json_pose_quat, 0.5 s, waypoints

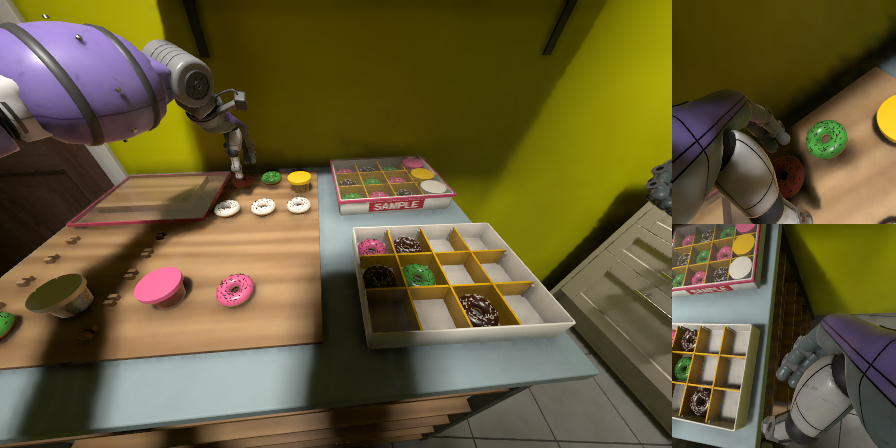R 411 -440 181, -41 68 -61, 81 -4 -59, 39, tips 15 20 124, 21 74 125, 4 74 125, -12 75 122. L 737 180 79, -1 -1 -100, -100 4 1, 69, tips 15 -5 125, 24 -89 125, 6 -89 125, -10 -40 66. Base. Camera 221 -6 323, 76 -5 -65, -7 -100 0
{"right": {"position": [0.411, -0.440, 0.181], "rotation": [0.439, -0.718, -0.538, -0.043], "gripper": 0.039, "thumb": [0.015, 0.020, 0.124], "index": [0.021, 0.074, 0.125], "middle": [0.004, 0.074, 0.125], "ring": [-0.012, 0.075, 0.122]}, "left": {"position": [0.737, 0.180, 0.079], "rotation": [0.008, 0.693, -0.721, -0.002], "gripper": 0.069, "thumb": [0.015, -0.005, 0.125], "index": [0.024, -0.089, 0.125], "middle": [0.006, -0.089, 0.125], "ring": [-0.010, -0.040, 0.066]}, "base": [0.000, 0.000, 0.000]}

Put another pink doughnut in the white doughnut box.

{"right": {"rotation": [0.440, -0.718, -0.538, -0.043], "thumb": [0.015, 0.020, 0.125]}, "left": {"position": [0.766, 0.205, 0.059], "rotation": [0.002, 0.712, -0.703, -0.001], "gripper": 0.070, "index": [0.024, -0.088, 0.125], "middle": [0.006, -0.088, 0.125]}}
